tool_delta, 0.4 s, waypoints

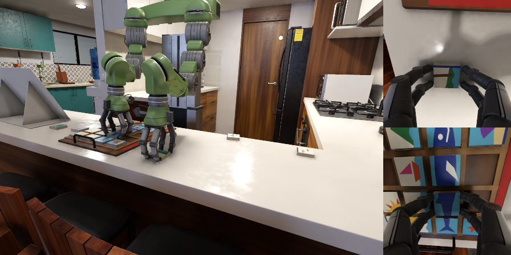R -285 236 771, -6 100 3, 90 7 -43, 47, tips 19 -32 146, 18 31 146, -18 31 146, -18 -32 146. L -97 249 617, 0 100 0, 43 0 90, 57, tips 18 36 147, 18 -37 147, -18 -36 147, -18 37 147. Base. Camera 1225, 1 26 97, 100 -2 0

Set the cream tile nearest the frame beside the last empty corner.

R500500500500499500504t500498500i500502500m500502500r500498500 L500500498500500501477t500490499i500514498m500513498r500487498 B500500500
